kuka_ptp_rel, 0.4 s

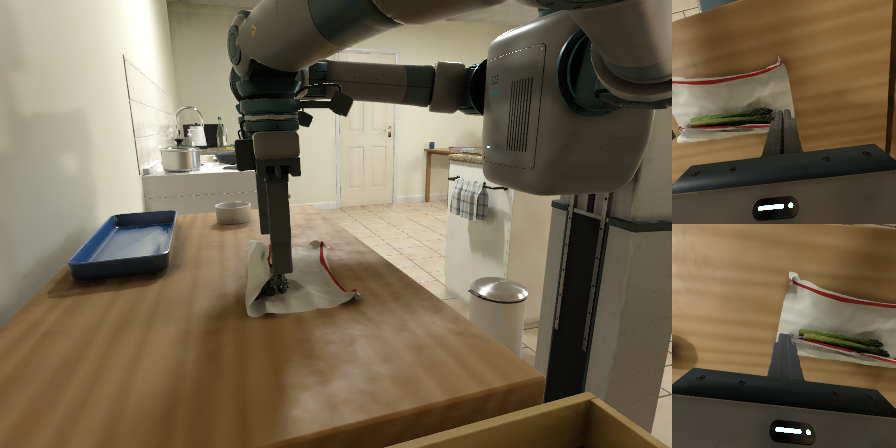R joints 96 14 -99 93 -83 83 -109, 594 8 50, -2 0 -100, -11 99 0, 0. L joints 99 48 -100 112 95 -85 70, 559 249 62, -2 0 -100, -11 99 0, 2. Torso joints 674. Base. Camera 539 742 235, -10 -96 -24, -99 11 -2

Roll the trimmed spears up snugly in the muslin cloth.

R: PTP_REL {A1 0.56, A2 -0.71, A3 0.91, A4 -3.13, A5 2.06, A6 1.84, A7 -2.43}
R: GRIP(1.4)
L: PTP_REL {A1 0.51, A2 -0.92, A3 0.66, A4 -3.42, A5 2.54, A6 -1.73, A7 -2.53}
L: GRIP(2.7)
